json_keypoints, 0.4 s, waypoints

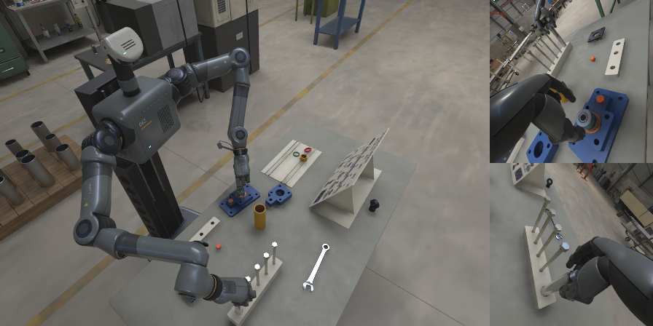R 662 -383 955, 0 0 -100, 84 53 0, 34, tips 17 21 124, 26 72 124, 6 72 124, -13 41 67. L 439 78 898, 2 -3 -100, -55 83 -4, 32, tips 17 -13 124, 26 -79 125, 6 -44 75, -13 -40 66. Base. Camera 863 -628 1839, -35 62 -70, 90 44 -6
{"right": {"points": [661.9, -382.9, 1074.8, 638.7, -397.6, 954.8, 684.6, -368.5, 954.7], "thumb": [17.0, 21.2, 123.9], "index": [25.8, 72.1, 124.5], "middle": [5.6, 72.0, 124.1], "ring": [-13.1, 40.5, 66.8]}, "left": {"points": [435.8, 81.8, 1018.2, 424.4, 99.7, 897.3, 453.0, 56.5, 899.3], "thumb": [16.9, -13.2, 123.5], "index": [26.5, -79.3, 124.9], "middle": [5.6, -43.9, 74.6], "ring": [-13.1, -40.2, 66.3]}, "base": [0.0, 0.0, 0.000]}

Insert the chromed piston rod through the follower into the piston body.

{"right": {"points": [660.9, -383.3, 1073.1, 642.4, -394.9, 953.2, 678.9, -371.8, 953.1], "thumb": [17.1, 27.4, 123.3], "index": [25.7, 66.5, 124.5], "middle": [5.6, 66.3, 124.1], "ring": [-13.1, 40.5, 66.1]}, "left": {"points": [435.8, 81.7, 1018.3, 424.3, 99.8, 897.3, 453.1, 56.3, 899.4], "thumb": [17.0, -13.2, 123.5], "index": [26.3, -78.9, 124.9], "middle": [5.6, -43.9, 74.7], "ring": [-13.2, -40.2, 66.4]}}
